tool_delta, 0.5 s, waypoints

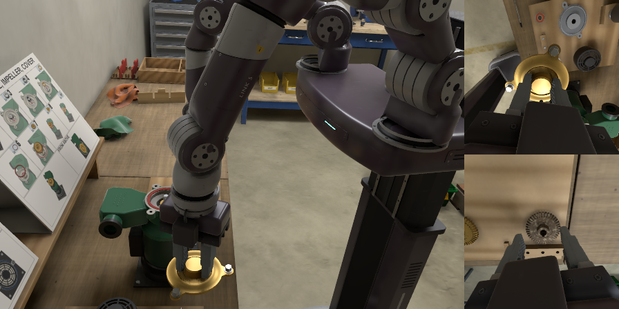R -78 686 1040, 0 100 0, -22 0 97, 60. L -31 474 455, 1 100 0, -95 1 31, 33. Base. Camera 732, 3 50 86, 100 -6 0

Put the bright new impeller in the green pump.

R514406478500500500500 L500500499500501499490 B500500500
